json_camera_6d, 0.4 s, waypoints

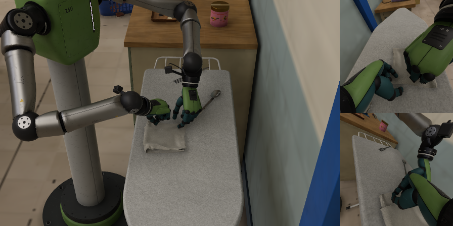R -45 28 1602, 7 66 75, 73 -55 41, 0, tips 14 37 124, 18 49 125, 7 44 68, -10 41 61, -22 40 55. L 28 30 1612, -41 70 58, -38 -71 59, 17, tips 15 -24 124, 15 -69 125, 7 -43 74, -10 -40 66, -21 -39 60. Camera 1924, -1 -78 -62
{"right": {"position": [-0.045, 0.028, 1.602], "rotation": [-0.677, -0.522, 0.519, 0.733, -0.546, 0.407], "gripper": 0.000, "thumb": [0.014, 0.037, 0.124], "index": [0.018, 0.049, 0.125], "middle": [0.007, 0.044, 0.068], "ring": [-0.010, 0.041, 0.061], "little": [-0.022, 0.040, 0.055]}, "left": {"position": [0.028, 0.030, 1.612], "rotation": [-0.826, -0.023, -0.563, -0.383, -0.711, 0.590], "gripper": 0.017, "thumb": [0.015, -0.024, 0.124], "index": [0.015, -0.069, 0.125], "middle": [0.007, -0.043, 0.074], "ring": [-0.010, -0.040, 0.066], "little": [-0.021, -0.039, 0.060]}}

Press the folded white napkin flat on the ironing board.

{"right": {"position": [-0.045, 0.041, 1.612], "rotation": [-0.678, -0.518, 0.522, 0.731, -0.549, 0.405], "gripper": 0.000, "thumb": [0.014, 0.041, 0.122], "index": [0.017, 0.050, 0.125], "middle": [0.007, 0.044, 0.069], "ring": [-0.010, 0.042, 0.061], "little": [-0.021, 0.040, 0.056]}, "left": {"position": [0.028, 0.030, 1.612], "rotation": [-0.826, -0.022, -0.564, -0.383, -0.712, 0.588], "gripper": 0.017, "thumb": [0.015, -0.024, 0.124], "index": [0.015, -0.069, 0.125], "middle": [0.006, -0.043, 0.074], "ring": [-0.010, -0.040, 0.066], "little": [-0.021, -0.039, 0.060]}}
